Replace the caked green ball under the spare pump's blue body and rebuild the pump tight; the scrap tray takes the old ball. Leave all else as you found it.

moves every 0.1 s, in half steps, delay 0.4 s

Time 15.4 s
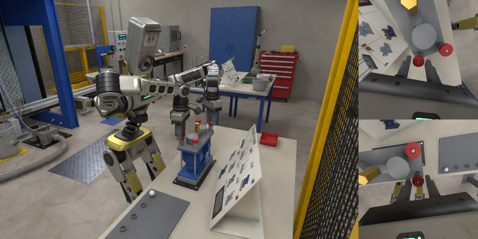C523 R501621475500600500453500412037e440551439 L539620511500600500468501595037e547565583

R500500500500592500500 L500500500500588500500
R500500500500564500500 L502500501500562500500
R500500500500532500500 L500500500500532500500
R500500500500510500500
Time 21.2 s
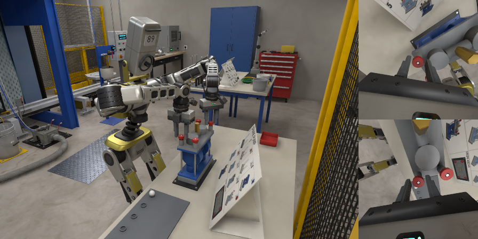C523 R501621475500600500580500440038e441560435 L539621511500600500402500479037e545559583

R500500500500614500500 L500502500500614500500
R500498500500614500500 L500500500500614500500e504512501
R500500500500614500500 L500498500500612500500
R501500498500614500500 L500500500500612500500
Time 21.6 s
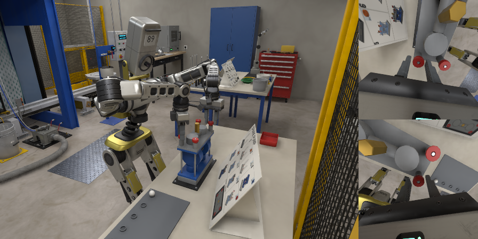C523 R501621475500600500497500400038e440554438 L539620511500600500426500568037e547564583

R500500500500614500500e497470522 L499502502500614500500
R500500500500616500500 L500500500500614500500
R499498502500610500500 L500500500500610500500e503510499
R500500500500588500500 L500500500500588500500
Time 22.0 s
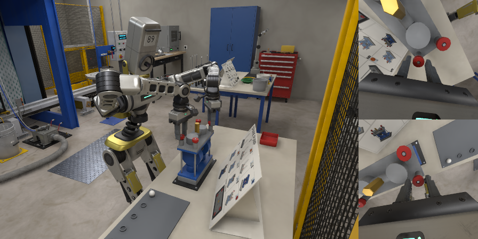C523 R501620475500600500430500428038e440550440 L539620511500600500491500600037e548566583

R500500500500562500500 L500500500500562500500
R500500500500532500500 L500500500500532500500
R500500500500510500500
hold
